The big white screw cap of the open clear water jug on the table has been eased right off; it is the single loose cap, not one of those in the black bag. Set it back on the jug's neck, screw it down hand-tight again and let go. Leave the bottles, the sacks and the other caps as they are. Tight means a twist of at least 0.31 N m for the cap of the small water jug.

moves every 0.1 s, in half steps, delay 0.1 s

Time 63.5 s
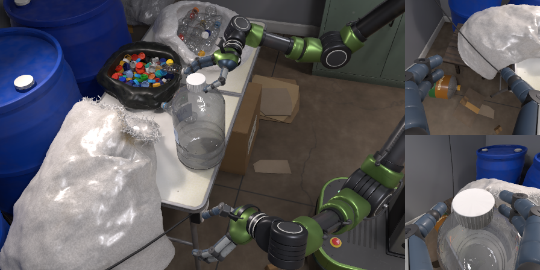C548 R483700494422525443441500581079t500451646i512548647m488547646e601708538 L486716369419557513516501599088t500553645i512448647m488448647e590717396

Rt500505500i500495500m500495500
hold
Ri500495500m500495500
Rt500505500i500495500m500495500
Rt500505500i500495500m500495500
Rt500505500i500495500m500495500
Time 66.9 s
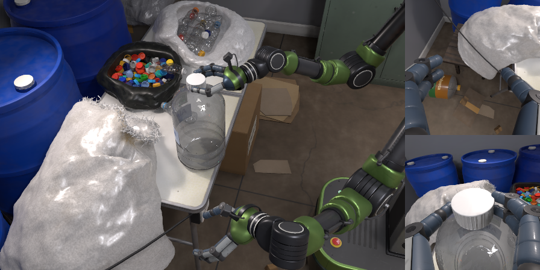C548 R483701493405523523523501597053t500466645i512536647m488536646e617719520 L486716369419557513516501599088t500553645i512448647m488448647e590716396

R496526497499524496500
R498526500499520496500
R498526502499518496500
R498526500499518496500
R496526499499522496500
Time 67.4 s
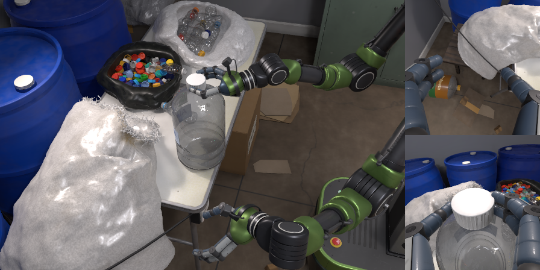C548 R483701492410523538539501592053t500466645i512536647m488536646e615717516 L486716369419557513516501599088t500553645i512448647m488448647e590716396

R496528499499532496500
R496528497499540496500
R494528497498546498500
R494528497498548498500
R494526499498550498500
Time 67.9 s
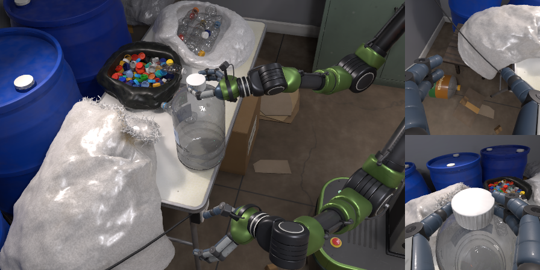C548 R483701492422523558560500580053t500466644i512536647m488536646e610711509 L486716369419557513516501599088t500553645i512448647m488448647e590716396

R494526499496550497500
R494526499496550497500
R496526501496540497500
R498524502498526498500
hold
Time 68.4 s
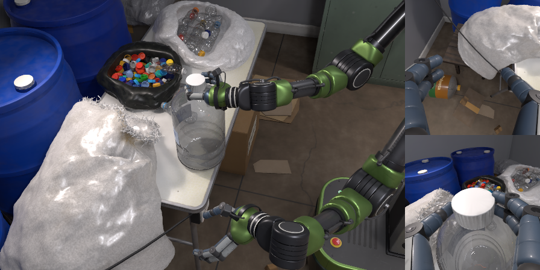C548 R482701491444523580582500557053t500466644i512536647m488536646e601699499 L486716369419557513516501599088t500553645i512448647m488448647e590716396

hold
R501524504496502499500
hold
hold
hold
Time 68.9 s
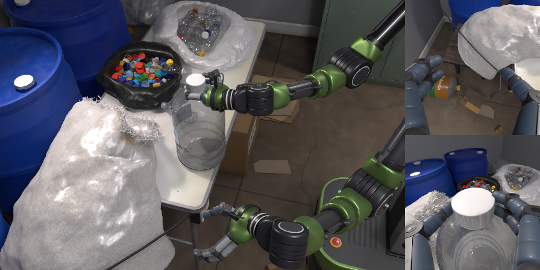C548 R482701491447523581584501555053t500466644i512536647m488536646e601697498 L486716369419557513516501599088t500553645i512448647m488448647e590716396

R502514502498500500500t500518496i500484497m500484497
R504504503500498500500t500506499i500495499m500495499
R504502503t500499500i500501500m500501500
R502502502t500498500i500502500m500501500
R504500503500496502500t500496500i500502500m500502500
R506496503500490502500t500496500i500503500m500503500
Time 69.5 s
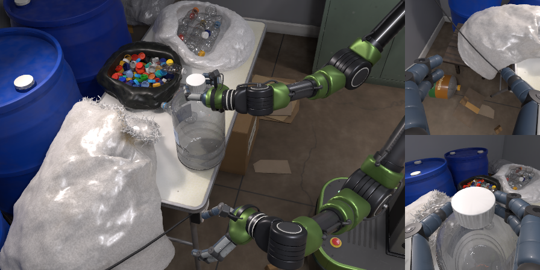C548 R482702491446523581583500556058t500464644i512539647m488539646e601699499 L485716369419557513516501599088t500553645i512448647m488448647e590717396

R508498503500478502500t500488501i500510500m500511500
R509498506500464500500i500508500m500509500
R509500508500448500500m500506500
R510498510500438500500m500501500
R510496510500432500500
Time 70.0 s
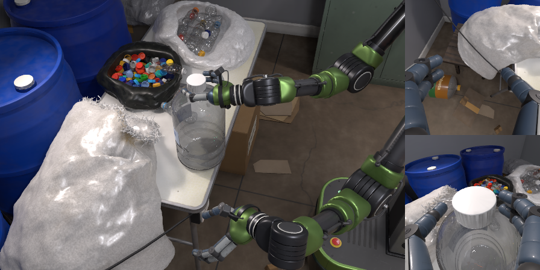C548 R483702491427524564566500575078t500452645i512547647m488548646e610710507 L486716369419557513516501599088t500553645i512448647m488448647e590717396

R510494510500428502500
R508494512500428502500
R508494512500428502500
R506494511500428502500
R504492509498426502500
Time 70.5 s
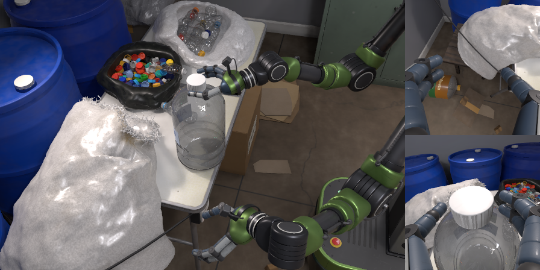C548 R483702493406525521522499598078t500452645i512548647m488548646e617719521 L486716369419557513516501599088t500553645i512448647m488448647e590716396

R504492511498424502500
R502492511498422502500
R502494511498422502500
R500494510500422502500
R500496510500422500500
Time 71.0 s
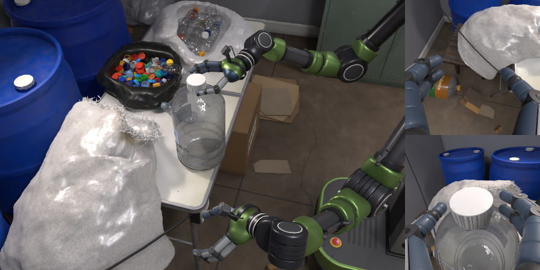C548 R483702493407524471470500595078t500452645i512548647m488548646e611717532 L486716369419557513516501599088t500553645i512448647m488448647e590716396

R500496510500424500500
R500496510498442498500
hold
R503496505500484498500
hold
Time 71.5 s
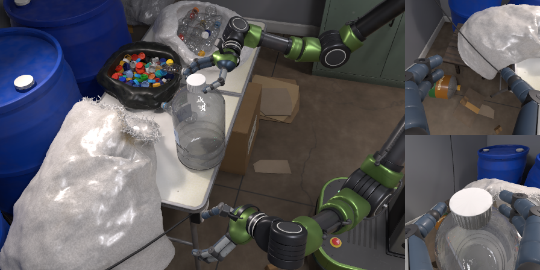C548 R483701494424524440438501579078t500452645i512548647m488548646e599707538 L486716369419557513516501599088t500553645i512448647m488448647e590716396

R504498501500498500500
hold
hold
Rt500505500i500495500m500495500
hold
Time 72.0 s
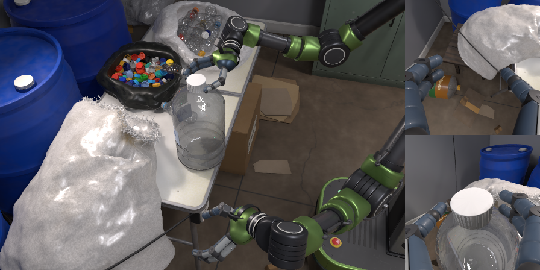C548 R483701494424524439438501578077t500453645i512547647m488547646e599707538 L486716369419557513516501599088t500553645i512448647m488448647e590717396

Rt500505500m500495500
Rt500505500i500495500m500495500
Rt500505500i500495500m500495500
Rt500505500i500495500m500495500
Rt500505500i500495500m500495500
Rt500505500i500495500m500495500
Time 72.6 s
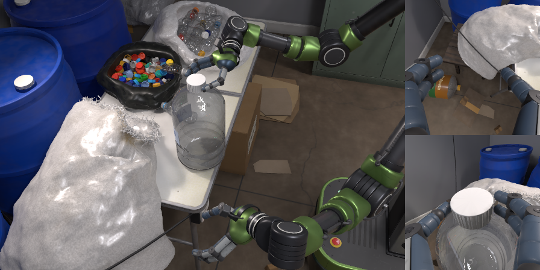C548 R483701494424524440438501578060t500461645i512539647m488538646e599707538 L486716369419557513516501599088t500553645i512448647m488448647e590717396

Rt500505500i500495500m500495500
Rt500499500i500499500m500499500
Rt500508499i500494499m500495499
Rt500517496i500487498m500488498
Rt500526493i500481496m500481496
Ri500481496
Rt500524493i500479495m500480496
hold
R502504502
R500516500
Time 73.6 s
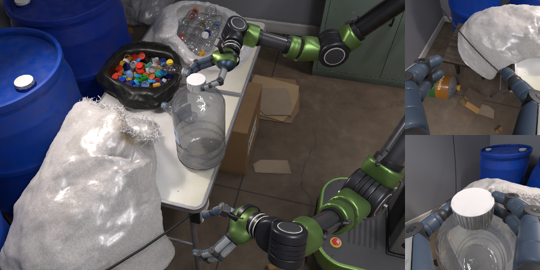C548 R483701494424524440438501578052t500466645i512536647m488535646e599707538 L486716369419557513516501599088t500553645i512448647m488448647e590717396

R498528500500506500500
R498532498500520500500
R498534498500534498500
R499534496501544496500
R499534494501548496500
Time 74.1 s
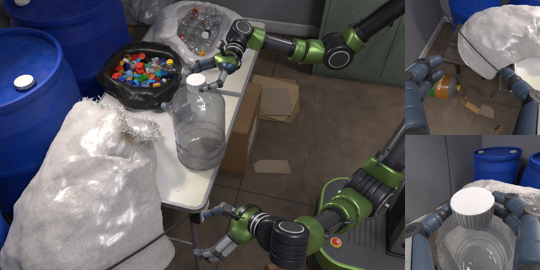C548 R483702493416523451450500586052t500466644i512535646m488535646e604711536 L487716369419557513516501599088t500553645i512448647m488448647e590716396

R501532496503550496500
R501532496501550496500 L498500502
R501532496501550496500
R501532496501550496500
R501532496501550494500
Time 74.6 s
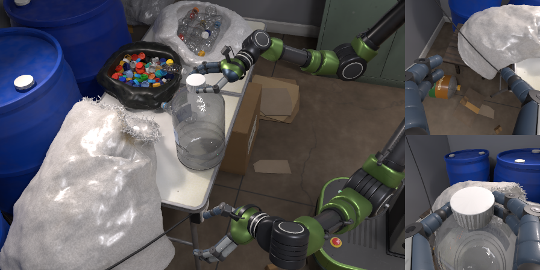C548 R483702493404522482482500598052t500466644i512535646m488535646e613718530 L486716369419557513516501599088t500553645i512448647m488448647e590716396

R501532496501548494500
R499532496501548496500
R499532494501548496500
R499532494501550496500
R499532494499550496500
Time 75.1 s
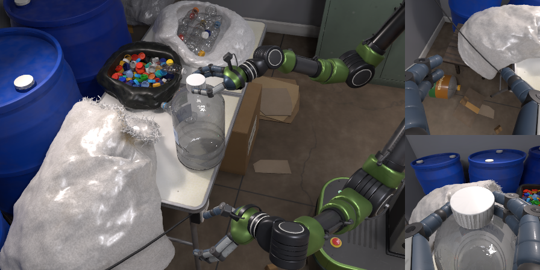C548 R483702493404523515516500599052t500466644i512535646m488535646e617720523 L486716369419557513516501599088t500553645i512448647m488448647e590716396

R499530494499550496500
R497530493499548496500
R497530495499548494500
R498530498499546496500
R498530500499538496500
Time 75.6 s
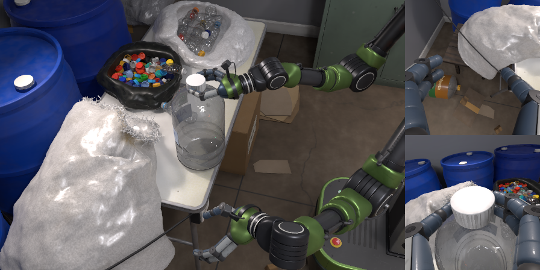C548 R483703492414523545546501589052t500466644i512535646m488536646e614716514 L486716369419557513516501599088t500553645i512448647m488448647e590716396

R500530500499528496500
R500530502499522496500
R502530502499520496500
R502528502499520496500
R500500502500498500500
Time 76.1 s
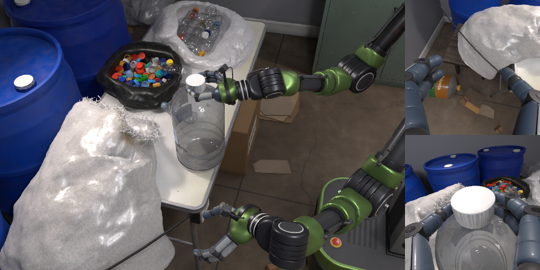C548 R482703491421522558559501581052t500467644i512536647m488536647e611713510 L486716369419557513516501599088t500553645i512448647m488448647e590716396

hold
hold
hold
hold
R506500501t500516497i500486498m500485498
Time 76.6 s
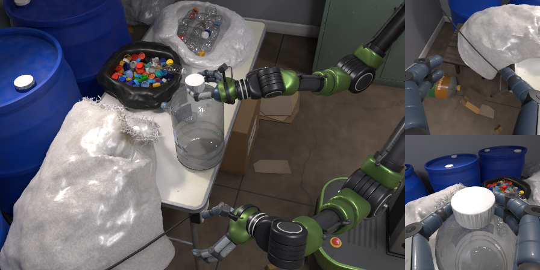C548 R482702491420522555557501582052t500467644i512536647m488536647e612713511 L486716369419557513516501599088t500553645i512448647m488448647e590717396

R506496501t500505500i500496500m500496500
Rt500499500i500501500m500501500
Rt500498500i500502500m500502500
Rt500497500i500503500m500503500
Rt500496500i500504500m500504500
R504498501t500486501i500512500m500512500
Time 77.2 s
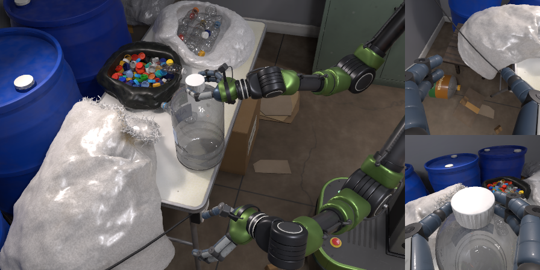C548 R482702491420522555557501582059t500463644i512539647m488539647e612714511 L486716369419557513516501599088t500553645i512448647m488448647e590717396

R506498499t500481501i500516500m500516500
R513494494
R527490487i500507499
R551480469
R574472453
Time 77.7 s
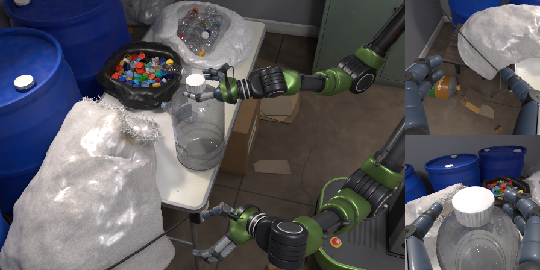C548 R485701490420522555557501582093t500444645i512555647m488555647e614715510 L486716369419557513516501599088t500553645i512448647m488448647e590717396

R590470443
R599472439
R601476437
R597480439
R569484456
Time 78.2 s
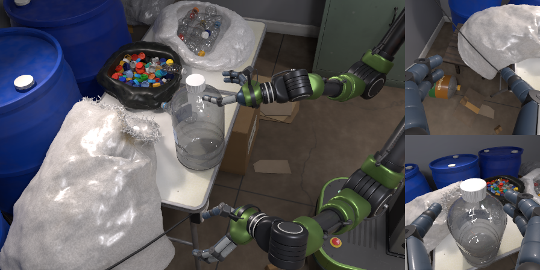C548 R500696479419522555556501583094t500444645i512555646m488555647e622718507 L486716369419557513516501599088t500553645i512448647m488448647e590717396

R539490477
R516496493
R506498499
hold
hold
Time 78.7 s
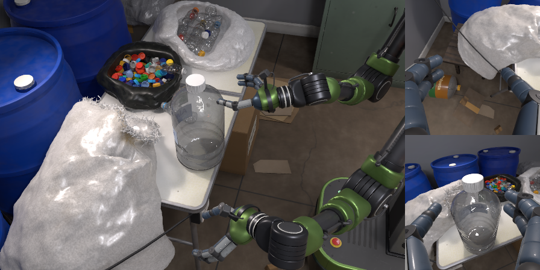C548 R509695473420522555557501582094t500444645i512555646m488555647e626719505 L486716369419557513516501599088t500553645i512448647m488448647e590717396

hold
hold
hold
hold
hold
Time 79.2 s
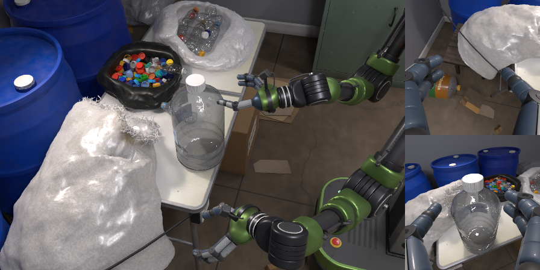C548 R509695473420522555557501582094t500444645i512555646m488555647e626719505 L486716369419557513516501599088t500553645i512448647m488448647e590717396

hold
hold
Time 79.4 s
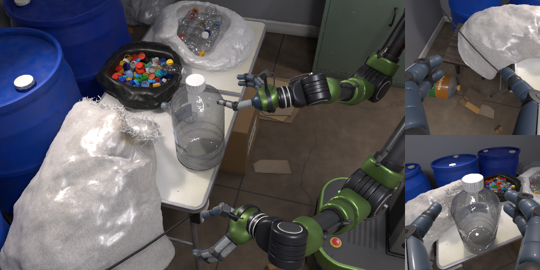C548 R509695473420522555557501582094t500444645i512555646m488555647e626719505 L486716369419557513516501599088t500553645i512448647m488448647e590717396

hold
hold
hold
hold
hold
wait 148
done
